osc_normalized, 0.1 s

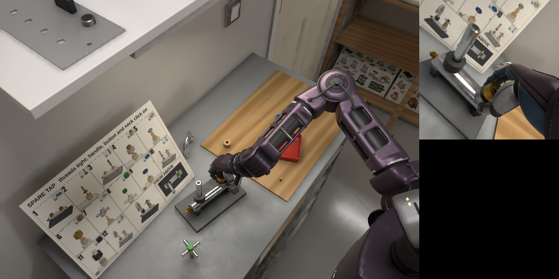R 500 -57 86, -1 1 -100, 100 -5 -1, 28, tips 12 19 104, 21 61 105, 5 60 105, -9 34 52, -17 33 46. Base. Camera 193 365 965, 39 -47 -79, -78 -63 -1

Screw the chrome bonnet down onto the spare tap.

[-0.002, 0.000, 0.000, -0.002, 0.001, -0.330, 0.65, 0.000, 0.000, 0.000, 0.000, 0.000, 0.000, 0.000, 0.000, 0.000, 0.000, 0.000, 0.000, 0.000, 0.000, 0.000, 0.000, 0.000, 0.000]
